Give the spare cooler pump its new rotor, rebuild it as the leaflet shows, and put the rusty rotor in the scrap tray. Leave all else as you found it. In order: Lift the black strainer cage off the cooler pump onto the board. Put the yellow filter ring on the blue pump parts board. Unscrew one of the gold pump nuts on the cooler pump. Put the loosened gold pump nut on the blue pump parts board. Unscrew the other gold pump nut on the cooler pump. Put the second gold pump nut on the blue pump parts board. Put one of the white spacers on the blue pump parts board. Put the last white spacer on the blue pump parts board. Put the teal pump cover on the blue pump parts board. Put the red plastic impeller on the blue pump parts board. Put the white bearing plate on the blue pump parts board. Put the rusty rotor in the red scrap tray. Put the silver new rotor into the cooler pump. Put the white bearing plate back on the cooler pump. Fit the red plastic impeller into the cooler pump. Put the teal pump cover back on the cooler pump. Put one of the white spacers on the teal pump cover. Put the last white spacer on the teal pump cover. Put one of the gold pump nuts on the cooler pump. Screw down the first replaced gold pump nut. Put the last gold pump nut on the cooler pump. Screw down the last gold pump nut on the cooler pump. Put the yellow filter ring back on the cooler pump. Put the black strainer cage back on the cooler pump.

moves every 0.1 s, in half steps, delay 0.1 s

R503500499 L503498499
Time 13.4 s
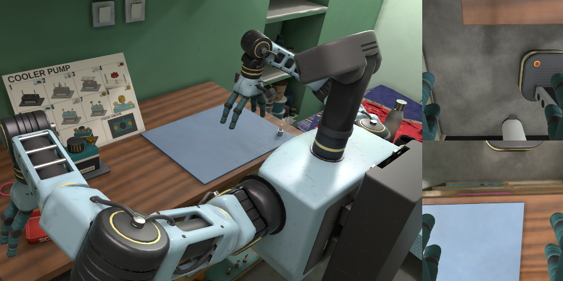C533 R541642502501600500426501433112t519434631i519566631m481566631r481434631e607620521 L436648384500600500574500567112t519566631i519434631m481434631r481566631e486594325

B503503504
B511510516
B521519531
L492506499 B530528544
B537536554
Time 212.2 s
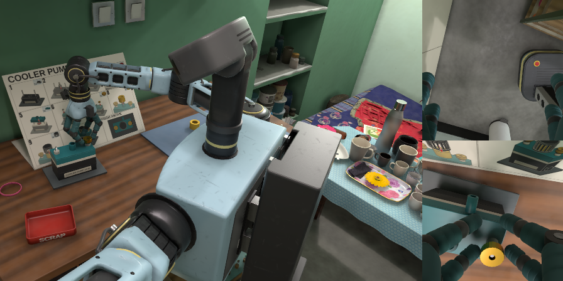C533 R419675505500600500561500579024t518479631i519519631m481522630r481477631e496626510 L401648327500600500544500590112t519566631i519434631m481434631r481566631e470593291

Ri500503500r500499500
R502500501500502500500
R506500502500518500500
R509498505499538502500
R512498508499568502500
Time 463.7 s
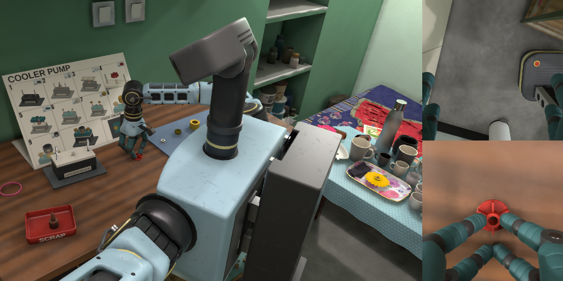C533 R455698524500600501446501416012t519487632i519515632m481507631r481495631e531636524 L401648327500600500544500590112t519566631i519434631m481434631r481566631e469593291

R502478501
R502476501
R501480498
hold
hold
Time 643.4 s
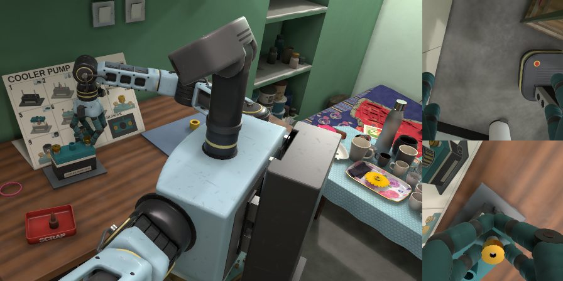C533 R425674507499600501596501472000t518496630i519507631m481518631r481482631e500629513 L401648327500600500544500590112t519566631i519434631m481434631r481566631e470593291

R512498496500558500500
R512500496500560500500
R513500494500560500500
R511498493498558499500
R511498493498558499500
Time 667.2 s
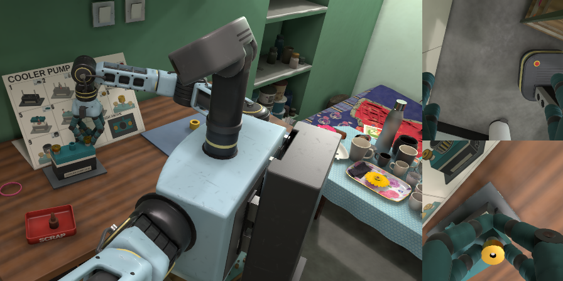C533 R424674507499600501600501493000t518495630i519506630m481518631r481483631e500629513 L401648327500600500544500590112t519566631i519434631m481434631r481566631e470593291

R513498498500558500500
R512498496500558500500
R512498496500558500500
R512498496500560500500
R512498496500560500500
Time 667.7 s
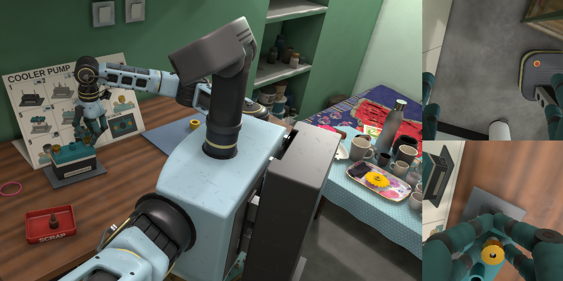C533 R426674507500600501587501450000t518495630i519506630m481518631r481483631e501630514 L401648327500600500544500590112t519566631i519434631m481434631r481566631e470593291

R511498493500560500500
R511498493500558500500
R509498493499558502500
R509500493497558501500
R507500492498558499500
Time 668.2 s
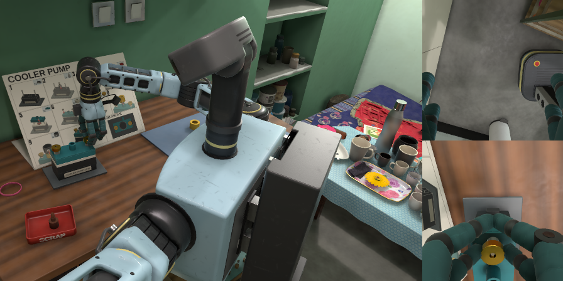C533 R428674505500600501555501417000t518495630i519506630m481518631r481483631e503631515 L401648327500600500544500590112t519566631i519434631m481434631r481566631e470593291

R507498492500558500500
R505498491500558500500
R505498491500560500500
R503498491500560500500
R503498491500558500500
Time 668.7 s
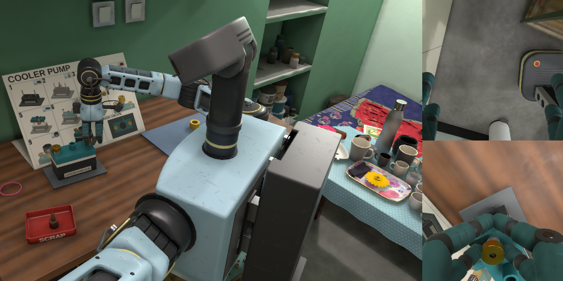C533 R429674503500600501513501401000t518495630i519506630m481518631r481483631e503632515 L401648327500600500544500590112t519566631i519434631m481434631r481566631e470593291

R503498491499558502500
R501498492499558502500
R501498492500560500500
R499498491500560500500
R499498491500560500500
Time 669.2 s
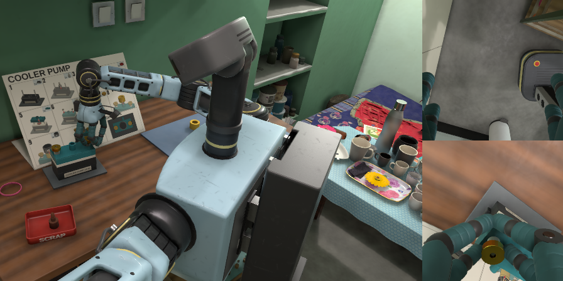C533 R428674500500600501468501405000t518495630i519506630m481518631r481483631e502633514 L401648327500600500544500590112t519566631i519434631m481434631r481566631e470593291

R499498491499558502500
R498500493499558502500
R498500493499558502500
R498500495500552500500
R498500495500542500500
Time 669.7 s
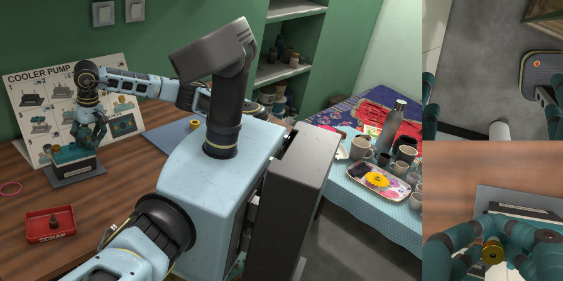C533 R427675498500600501429501430000t518495630i519506630m481518631r481483631e501634513 L401648327500600500544500590112t519566631i519434631m481434631r481566631e470593291

R499498497500528500500
hold
hold
hold
hold
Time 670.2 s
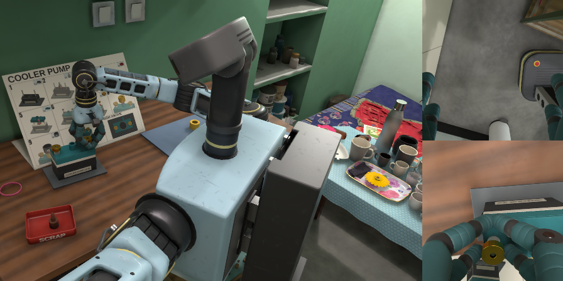C533 R426674498501600501416501445000t518495630i519506630m481518631r481483631e500634512 L401648327500600500544500590112t519566631i519434631m481434631r481566631e470593291

Ri500487493m500485494r500515494
Rt500500498i500495496m500491496r500509496
Rt500487501i500510500m500501499r500498499
Rt500480501i500519501m500508500r500492500
Rt500482502i500519502m500508501r500491501
Rt500489500m500508500
Rt500496500m500503500r500496500
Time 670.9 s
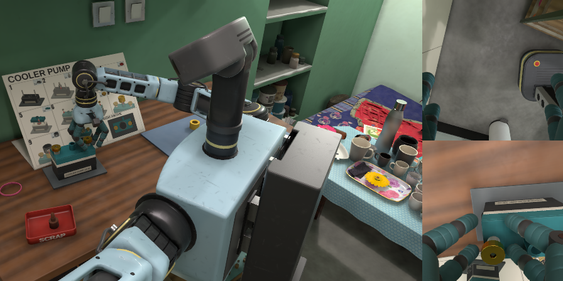C533 R426674498501600501416501445030t518476631i519522631m481524631r481476631e500634512 L401648327500600500544500590112t519566631i519434631m481434631r481566631e470593291

Rm500501500r500499500
R504500501500496500500
R506500502500480500500
R509500505500458500500
R509498510500428500500
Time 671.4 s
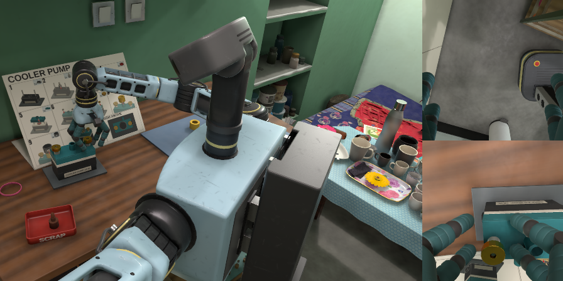C533 R427675498501600501420501440035t518474631i519526631m481526631r481474631e500634512 L401648327500600500544500590112t519566631i519434631m481434631r481566631e470593291

R512498513500406500500
R511498517500392500500
R509498518500388500500
R506498519500388500500
R504500518500388500500
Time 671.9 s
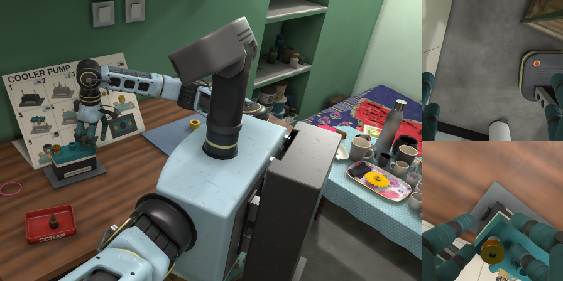C533 R429674501500600501483501401036t518474631i519526631m481526631r481474631e502633514 L401648327500600500544500590112t519566631i519434631m481434631r481566631e470593291

R500500519500388500500
R496500518500388500500
R492498516500388500500
R491498514500388500500
R488498511502388501500
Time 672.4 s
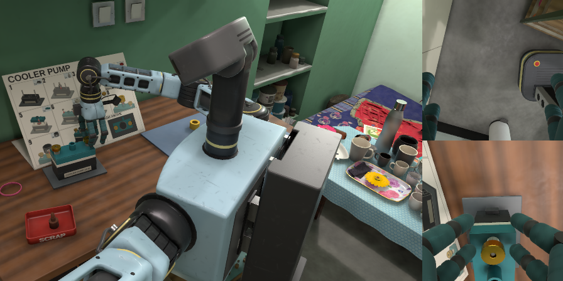C533 R427674505500600500564500423036t518474631i519526631m481526631r481474631e503631514 L401648327500600500544500590112t519566631i519434631m481434631r481566631e470593291

R487498508502388501500
R485498505502386501500
R486498504500386500500
R485500501500388500500
R484500497500388500500
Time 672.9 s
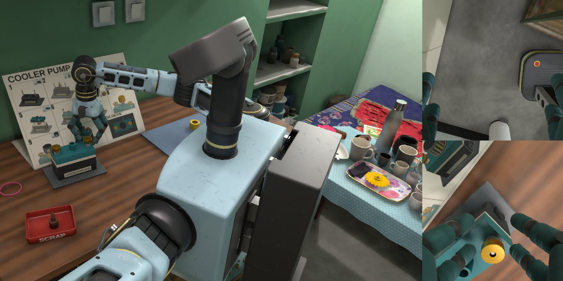C533 R423674507500600500600500500036t518474631i519526631m481526631r481474631e500629513 L401648327500600500544500590112t519566631i519434631m481434631r481566631e470593291

R486500493500388500500
R488498492499392502500
R490500492499408502500
R494500494499432502500
R499500497500460500500
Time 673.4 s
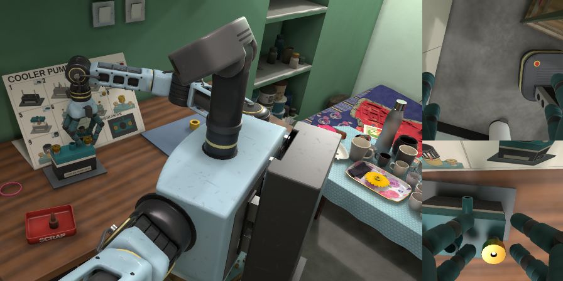C533 R420675505500600500569500572036t518474631i519526631m481526631r481474631e496628510 L401648327500600500544500590112t519566631i519434631m481434631r481566631e470593291

hold
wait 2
Rt500501500i500499500m500499500r500502500
Rt500505500i500495500m500495500r500505500
Rr500505500
Rt500505500i500495500m500495500r500505500
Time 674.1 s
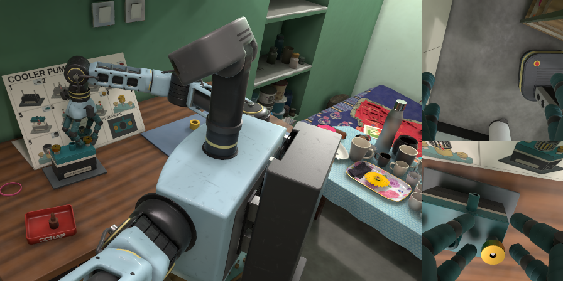C533 R419675505500600500560500580033t518476631i519525631m481525631r481475631e496628510 L401648327500600500544500590112t519566631i519434631m481434631r481566631e470593291

Rt500505500i500495500m500495500r500505500
Rt500505500i500495500m500495500r500505500
Rt500505500i500495500m500495500r500505500
Rt500505500i500495500m500501500r500500499
Rt500505500i500495500m500501500
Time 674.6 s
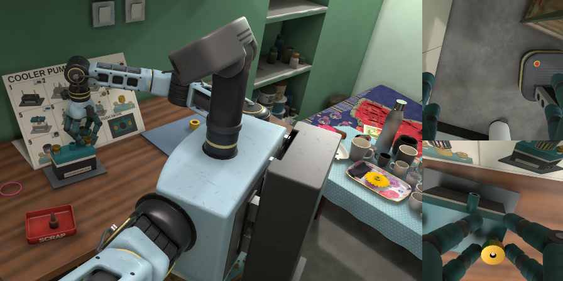C533 R419675505500600500560500580018t518484631i519517631m481520631r481481632e496628510 L401648327500600500544500590112t519566631i519434631m481434631r481566631e470593291

Rt500505500i500495500r500500499
Rt500505500i500495500
Rt500505500i500495500
Rt500505500i500495500
Rt500505500i500495500
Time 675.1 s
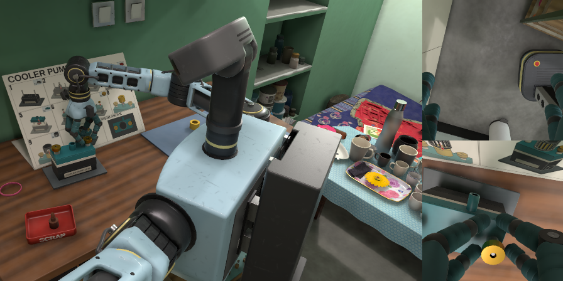C533 R419675505500600500560500580003t518491631i519510631m481521632r481480631e496628510 L401648327500600500544500590112t519566631i519434631m481434631r481566631e470593291

Rt500501499i500499499m500497499
Rt500503498i500494497m500492498r500507498
Rt500506496i500489494m500486495r500512496
Rt500509495i500485492m500483493r500517494
Rm500483494
Rm500484494
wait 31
R502498501500506500500
R504498501500516500500
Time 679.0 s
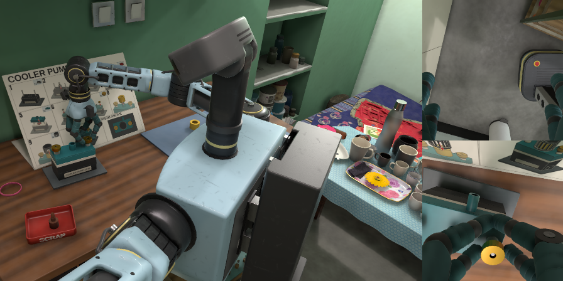C533 R419675505500600500560500580000t518495630i519506630m481519631r481482631e496628510 L401648327500600500544500590112t519566631i519434631m481434631r481566631e470593291

R505498504499530502500
R509498505499544502500
R511498506500554500500
R511498506500560500500
R511498506500560500500
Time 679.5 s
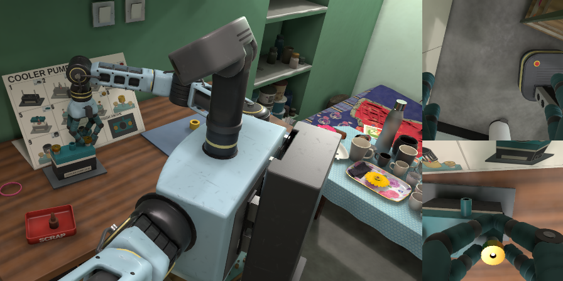C533 R420675506499600500578501562000t518495630i519506630m481518631r481482630e497628511 L401648327500600500544500590112t519566631i519434631m481434631r481566631e470593291

R511498506500560500500
R511498504500558500500
R511498504500558500500
R512498502500558500500
R512498502500558500500
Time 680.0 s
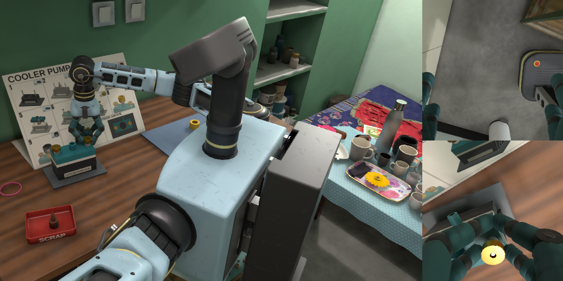C533 R422675507499600500598501521000t518495630i519506630m481518631r481482630e499629512 L401648327500600500544500590112t519566631i519434631m481434631r481566631e470593291

R513498500500560500500
R513498500500560500500
R513498498500560500500
R511498498500558500500
R511498498500558500500
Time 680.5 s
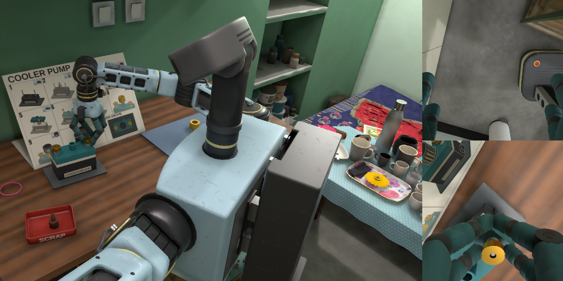C533 R425675507499600501597501475000t518495630i519506630m481518631r481482630e501630513 L401648327500600500544500590112t519566631i519434631m481434631r481566631e470593291

R511498498498558499500
R512498496498558499500
R511498493500560500500
R511498493500560500500
R511498493500560500500
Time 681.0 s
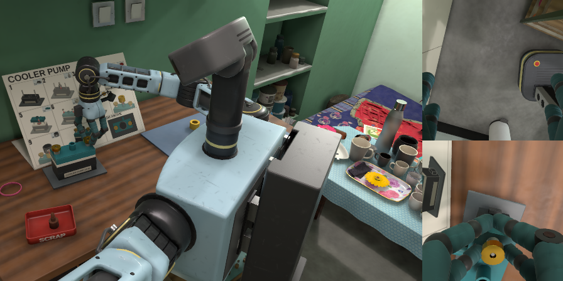C533 R427675506500600501576501435000t518495630i519506630m481518631r481482630e502631514 L401648327500600500544500590112t519566631i519434631m481434631r481566631e470593291

R509498493500558500500
R507498492500558500500
R507498492500558500500
R507498492499558502500
R505498491499558502500
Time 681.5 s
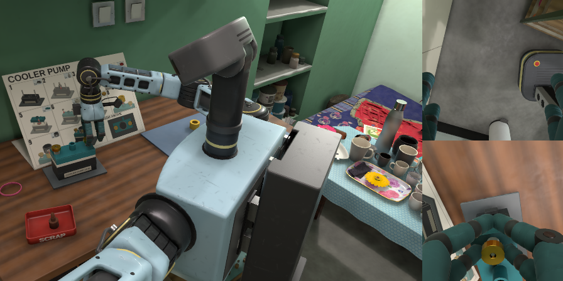C533 R428675504500600501539501408000t518495630i519506630m481518631r481482630e503632514 L401648327500600500544500590112t519566631i519434631m481434631r481566631e470593291

R503500491499560502500
R503500491500560500500
R503498491498558499500
R501498490498558499500
R501498490500558500500
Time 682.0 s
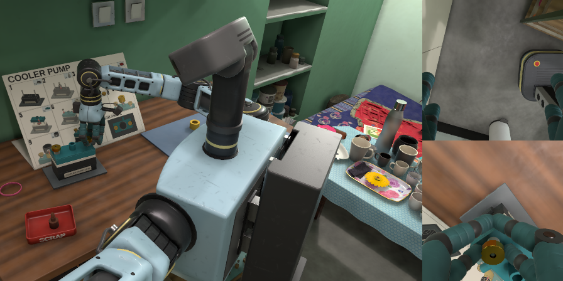C533 R429675502500600501494501400000t518495630i519506630m481518631r481482630e503633514 L401648327500600500544500590112t519566631i519434631m481434631r481566631e470593291

R501498490500560500500
R501498492499558502500
R499498491499558502500
R499498491500558500500
R496498492500560500500
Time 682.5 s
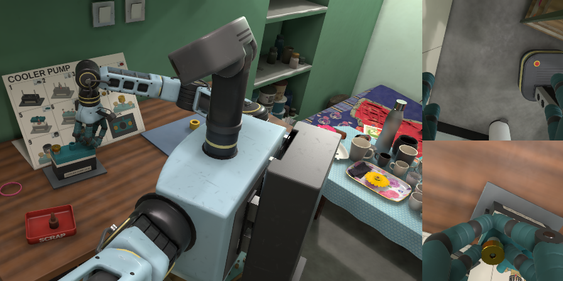C533 R428675500500600501451501413000t518495630i519506630m481518631r481482630e502634514 L401648327500600500544500590112t519566631i519434631m481434631r481566631e470593291

R496498492500560500500
R496498494499552502500
R498498495499542502500
R499498497500528500500
hold
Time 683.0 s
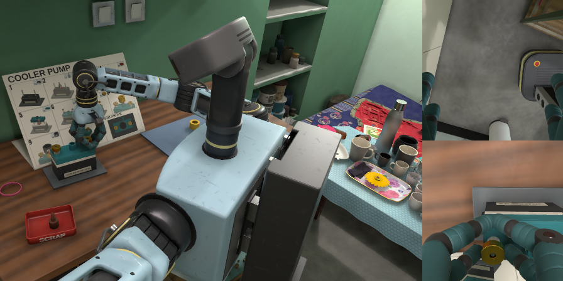C533 R427675498501600500420501441000t518495630i519506630m481518631r481482630e500634512 L401648327500600500544500590112t519566631i519434631m481434631r481566631e470593291

hold
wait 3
Rt500502498i500493496m500489496r500510496
Rt500490501i500507500m500499499r500500499
Rt500481501i500518501m500507500r500493500
Rt500481502i500520502m500508501r500492501
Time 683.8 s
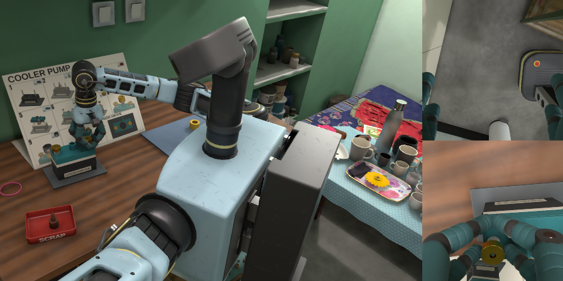C533 R426675498501600500416501446000t518494629i519506630m481518631r481482630e500635512 L401648327500600500544500590112t519566631i519434631m481434631r481566631e470593291

Rm500508501r500492501
Rm500504500r500496500
Ri500503500r500498500
R504500501499498502500
R506500502499482502500
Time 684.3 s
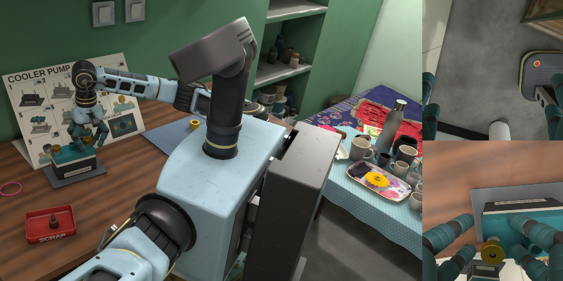C533 R426674498501600501416501446036t518474631i519526631m481526631r481474631e500634512 L401648327500600500544500590112t519566631i519434631m481434631r481566631e470593291

R507500505500462500500
R510500508500434500500
R512498513500410500500
R514500515500394500500
R510500519500388500500
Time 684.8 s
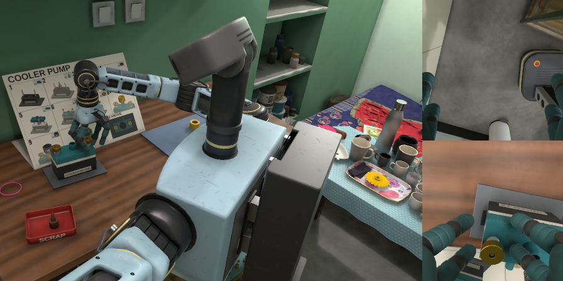C533 R428675499500600500440501420036t518474631i519526631m481526631r481474631e501634513 L401648327500600500544500590112t519566631i519434631m481434631r481566631e470593291

R506498519500388500500
R502498520500388500500
R500498519500388500500
R498500518502388501500
R494500517502388501500
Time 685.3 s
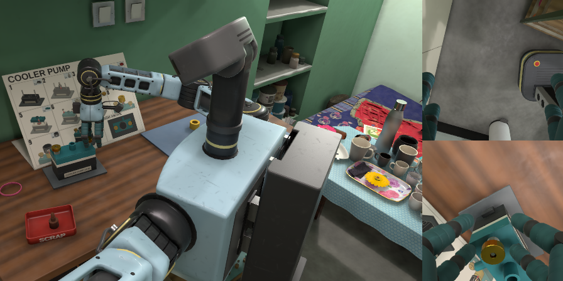C533 R428675503500600500523500403036t518474631i519526631m481526631r481474631e503632514 L401648327500600500544500590112t519566631i519434631m481434631r481566631e470593291

R491498514502388501500
R490498511500388500500
R488498509500388500500
R485500507500388500500
R484498503500388500500
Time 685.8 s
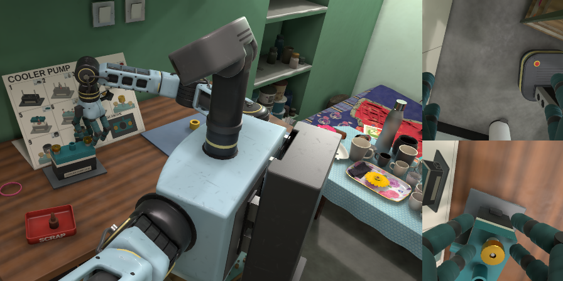C533 R426675507500600500589500454036t518474631i519526631m481526631r481474631e501630514 L401648327500600500544500590112t519566631i519434631m481434631r481566631e470593291

R485498501500386500500
R485498499499386502500
R485498495499388502500
R486498493501390503500
R490498492502406501500
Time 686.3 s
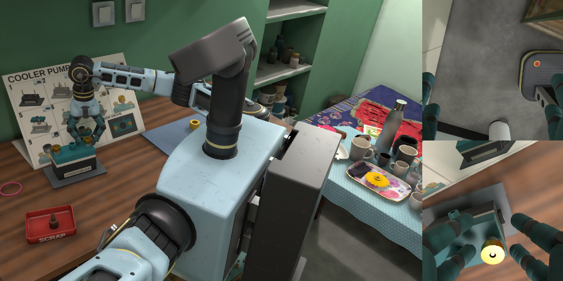C533 R421675507500600499592500539036t518474631i519526631m481526631r481474631e497629511 L401648327500600500544500590112t519566631i519434631m481434631r481566631e470593291

R494500492500426500500
R498500495500454500500
hold
hold
hold
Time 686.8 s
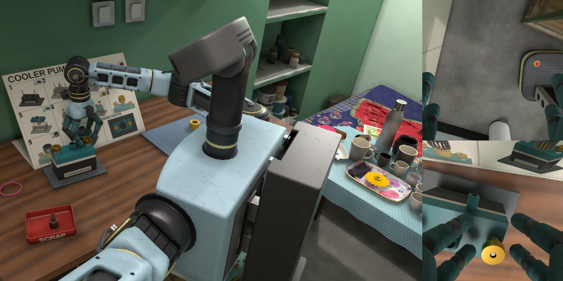C533 R419675505500600500561500580036t518474631i519526631m481526631r481474631e496628510 L401648327500600500544500590112t519566631i519434631m481434631r481566631e470593291

hold
Rt500506500i500495500m500496500r500505500
hold
Rt500506500i500495500m500496500
Rt500506499i500495500m500496500r500505500
Rt500506500i500495500m500496500r500505500
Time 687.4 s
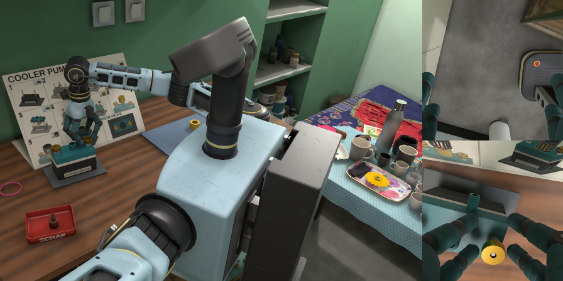C533 R419675505500600500560500580026t518479631i519522631m481523631r481478631e496628510 L401648327500600500544500590112t519566631i519434631m481434631r481566631e470593291

Rt500506500i500495500m500496500
Rt500505500i500495500m500496500r500502500
Rt500505500i500495500m500501500r500499500
Rt500505500i500495500
Rt500505500i500495500
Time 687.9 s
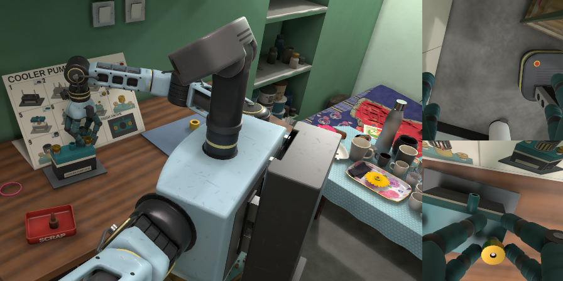C533 R419675505500600500560500580011t518488631i519515631m481520631r481480631e496628510 L401648327500600500544500590112t519566631i519434631m481434631r481566631e470593291

Rt500505500i500495500
Rt500505500i500495500r500501500
Ri500495500
Ri500495500
Rt500503498i500495498m500495499r500505498
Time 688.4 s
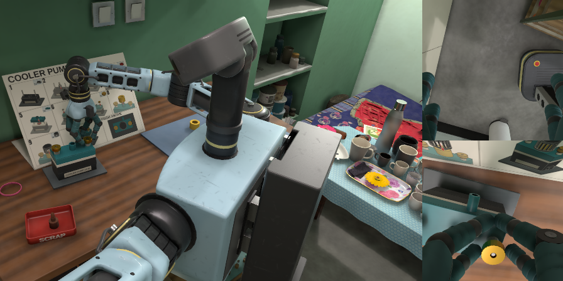C533 R419675505500600500560500580000t518495632i519509632m481521631r481480631e496628510 L401648327500600500544500590112t519566631i519434631m481434631r481566631e470593291

Rt500507496i500490495m500489497r500511496
R504500501500504500500t500511495i500485492m500484495r500517494
R506500502499514502500t500511495i500484492m500483494r500517494
R507498505499528502500
R508498507500542500500
R510498508500552500500
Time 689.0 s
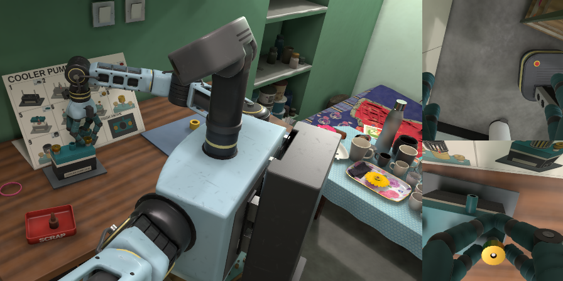C533 R419675505499600500566501575000t518496631i519507631m481519631r481482630e496628510 L401648327500600500544500590112t519566631i519434631m481434631r481566631e470593291

R511498506500558500500
R511498506500560500500
R511498506500560500500
R511498504500558500500
R512498502500558500500
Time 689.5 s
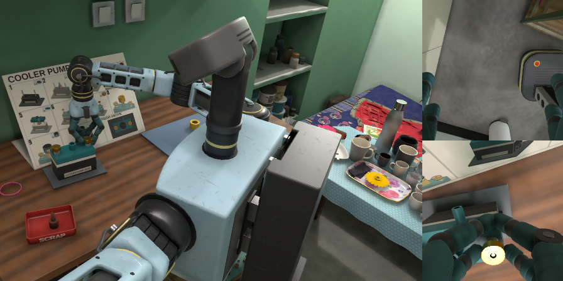C533 R421675507500600500592500540000t518496631i519507631m481519631r481482631e498629511 L401648327500600500544500590112t519566631i519434631m481434631r481566631e470593291

R512498502500558500500
R512498502500558500500
R513500500500560500500
R513500498500560500500
R513500498500558500500
